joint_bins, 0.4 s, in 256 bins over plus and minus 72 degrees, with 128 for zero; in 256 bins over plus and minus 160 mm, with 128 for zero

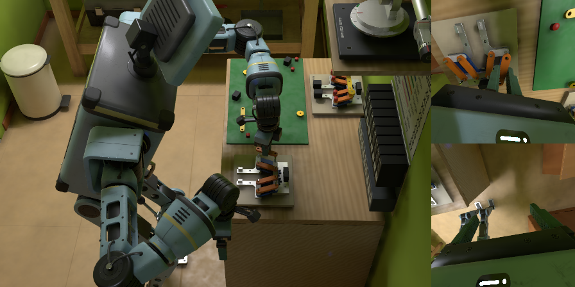R joints 108 87 -69 133 -80 101 -133, 329 -383 222, 0 0 -100, 0 -100 0, 110. L joints 107 18 -92 101 -98 87 63, 447 27 92, 0 0 -100, 35 94 0, 15. Torso joints 428. Base. Camera 417 -1182 1563, -7 64 -76, 100 5 -5

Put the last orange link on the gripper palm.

128 128 128 128 128 128 128 255 127 128 127 127 127 127 128 0 128 128 128 128
